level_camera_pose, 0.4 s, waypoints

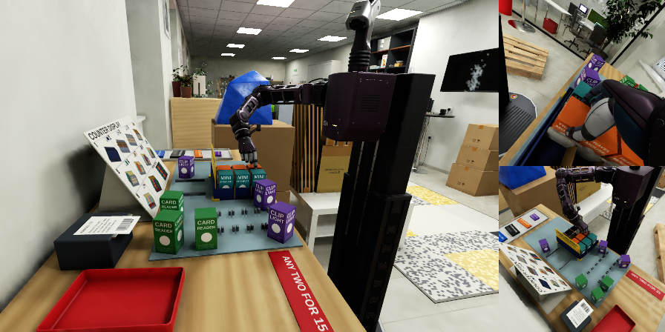R 28 285 894, 20 98 -1, 20 -6 -98, 32, tips 13 8 104, 13 68 105, 5 38 53, -8 36 47, -18 35 43. Base. Camera 386, 1 30 95, 100 -4 0
R507571474520598499520494402032t500500500i500500500m500500500r500500500l500500500 B500500500

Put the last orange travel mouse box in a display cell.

R507571474520598499520494402034t500499500i500501500r500499500
